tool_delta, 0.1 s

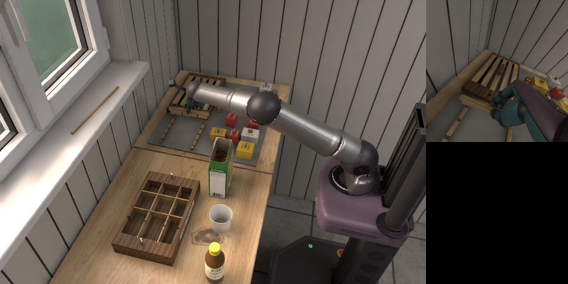R -106 972 1218, -30 95 9, 29 0 96, 0, tips 15 38 124, 24 52 126, 6 53 125, -10 41 57, -22 41 51. Base. Camera 1052, 0 69 72, 100 1 0

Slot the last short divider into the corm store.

R504488484t502514495i498492497m499495498r500502499l501500501 B500500500
